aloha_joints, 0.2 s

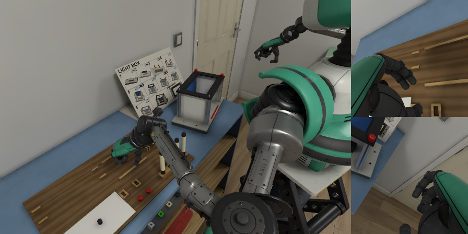R joints 93 84 -80 122 84 -64 20, 443 -277 1141, 0 0 -100, 94 35 0, 30, tips 16 16 107, 16 78 108, 7 43 74, -10 40 66, -21 39 60. L joints 108 129 -113 130 46 -65 56, 283 538 1007, 0 0 -100, -71 -71 0, 33, tips 15 -23 124, 24 -71 125, 7 -71 125, -10 -40 66, -21 -39 60. Torso joints 350. Base. Camera -204 629 1554, 69 -39 -60, -50 -87 -1
[1.889, 2.245, -1.977, 2.267, 0.802, -1.137, 0.973, 0.34, 0.015, -0.023, 0.124, 0.024, -0.071, 0.125, 0.007, -0.071, 0.125, -0.010, -0.040, 0.066, -0.021, -0.039, 0.060, 1.624, 1.465, -1.396, 2.136, 1.464, -1.118, 0.355, 0.31, 0.016, 0.016, 0.107, 0.016, 0.078, 0.108, 0.007, 0.043, 0.074, -0.010, 0.040, 0.066, -0.021, 0.039, 0.060, 0.350, 0.000, 0.000, 0.000]

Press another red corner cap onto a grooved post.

[1.810, 2.391, -2.000, 2.322, 0.753, -1.025, 0.940, 0.34, 0.015, -0.023, 0.124, 0.024, -0.071, 0.125, 0.007, -0.071, 0.125, -0.010, -0.041, 0.066, -0.021, -0.039, 0.060, 1.625, 1.464, -1.395, 2.134, 1.465, -1.120, 0.354, 0.31, 0.016, 0.016, 0.107, 0.016, 0.078, 0.107, 0.007, 0.043, 0.075, -0.010, 0.040, 0.065, -0.021, 0.040, 0.059, 0.349, 0.000, 0.000, -0.001]
